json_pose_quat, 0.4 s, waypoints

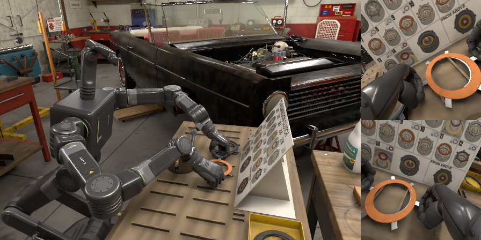R 608 -165 14, 10 33 -94, 96 -28 0, 0, tips 16 42 106, 19 52 107, 7 44 68, -10 41 61, -21 40 55. L 638 -4 13, -1 -15 -99, -99 13 -1, 0, tips 17 -42 106, 19 -50 107, 7 -43 69, -10 -41 61, -21 -41 55. Base. Camera 589 -1014 642, -11 91 -40, 99 11 -3
{"right": {"position": [0.608, -0.165, 0.014], "rotation": [0.105, -0.787, -0.592, -0.139], "gripper": 0.000, "thumb": [0.016, 0.042, 0.106], "index": [0.019, 0.052, 0.107], "middle": [0.007, 0.044, 0.068], "ring": [-0.010, 0.041, 0.061], "little": [-0.021, 0.040, 0.055]}, "left": {"position": [0.638, -0.004, 0.013], "rotation": [0.055, 0.657, -0.750, 0.052], "gripper": 0.000, "thumb": [0.017, -0.042, 0.106], "index": [0.019, -0.050, 0.107], "middle": [0.007, -0.043, 0.069], "ring": [-0.010, -0.041, 0.061], "little": [-0.021, -0.041, 0.055]}, "base": [0.000, 0.000, 0.000]}

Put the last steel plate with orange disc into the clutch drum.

{"right": {"position": [0.607, -0.160, 0.014], "rotation": [0.105, -0.790, -0.588, -0.140], "thumb": [0.018, 0.042, 0.105], "middle": [0.006, 0.044, 0.069], "ring": [-0.010, 0.040, 0.061], "little": [-0.021, 0.040, 0.056]}, "left": {"position": [0.636, -0.007, 0.015], "rotation": [0.057, 0.659, -0.749, 0.052], "thumb": [0.017, -0.043, 0.105], "index": [0.020, -0.049, 0.106], "middle": [0.007, -0.043, 0.068]}}
